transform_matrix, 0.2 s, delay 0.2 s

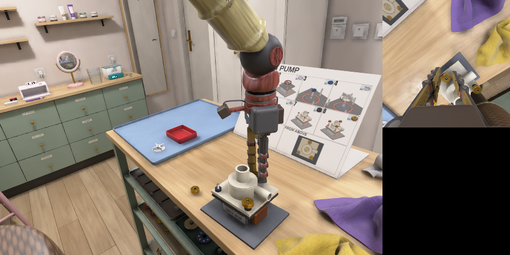R 629 -75 100, 1 0 -100, -61 -79 -1, 32. Camera 209 -385 466, 54 73 -42, 77 -63 -11
matrix: 0.794 -0.607 0.010 0.629 -0.607 -0.794 0.003 -0.075 0.006 -0.008 -1.000 0.100; gripper: 0.032

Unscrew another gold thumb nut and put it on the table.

matrix: 0.895 -0.445 0.007 0.630 -0.445 -0.895 0.004 -0.073 0.005 -0.007 -1.000 0.100; gripper: 0.018
